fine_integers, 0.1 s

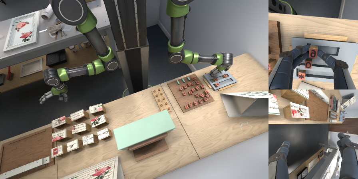R 218 -594 1083, 26 -72 -65, 22 -61 76, 126, tips 0 -75 146, 12 74 147, -12 74 147. L 126 651 901, -11 -6 -99, -18 98 -4, 18, tips 0 18 145, 12 -17 146, -12 -17 146. Base. Camera 611 -22 1799, -46 -2 -89, 15 98 -10
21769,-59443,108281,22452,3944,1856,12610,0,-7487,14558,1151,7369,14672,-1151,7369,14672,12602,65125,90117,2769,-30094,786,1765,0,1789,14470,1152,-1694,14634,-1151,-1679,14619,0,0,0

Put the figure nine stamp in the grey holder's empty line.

21745,-59449,108281,22464,3945,1856,12610,0,-7483,14560,1152,7360,14675,-1151,7360,14675,12681,65211,90085,2770,-30072,801,266,0,1092,14243,1151,-1175,14499,-1151,-1156,14484,-1,4,0
